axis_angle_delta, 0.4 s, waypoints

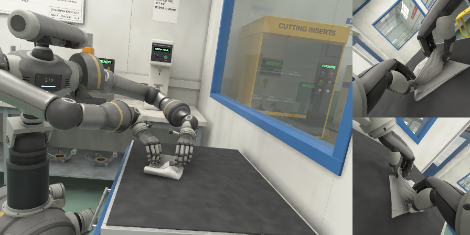R 520 270 31, 28 5 -96, 96 -8 28, 4, tips 14 34 105, 19 51 106, 3 50 106, -12 53 104, -25 54 93. L 591 324 35, 23 -35 -91, -48 77 -42, 7, tips 13 -32 104, 19 -51 106, 3 -51 105, -11 -53 104, -25 -54 93. Camera 1139 -380 383, -63 75 -20, 75 65 12

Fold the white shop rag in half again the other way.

right position: -1.1 1.1 -0.1; rotation: 0.33 0.30 0.90 3.1; gripper: 2.7; thumb: -0.1 -1.4 0.0; index: -0.2 0.8 -0.1; middle: 0.1 0.9 -0.1; ring: 0.1 0.7 -0.1; little: 0.1 0.7 -0.1
left position: -0.8 1.2 -0.1; rotation: 0.86 0.52 0.01 5.5; gripper: 2.9; thumb: -0.1 1.4 0.0; index: -0.1 -0.9 0.0; middle: 0.0 -0.9 0.0; ring: 0.1 -0.7 -0.1; little: 0.2 -0.7 -0.1
